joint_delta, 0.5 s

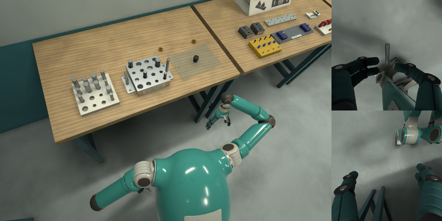R joints 90 90 -20 130 125 -114 -16, 371 -273 648, -35 1 -94, 2 100 0, 126, tips 0 -75 146, 12 74 147, -12 74 147. L joints 10 58 -43 123 -163 58 17, 126 255 187, -11 -11 -99, 73 -69 0, 29, tips 0 24 130, 12 -23 131, -12 -22 131. Torso joints 87. Base. Camera -9 237 1771, 42 -15 -89, -17 -98 8

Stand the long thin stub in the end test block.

R500500500500500500500500m500500500 L528440488378498437482501t500500500i500500500m500500500
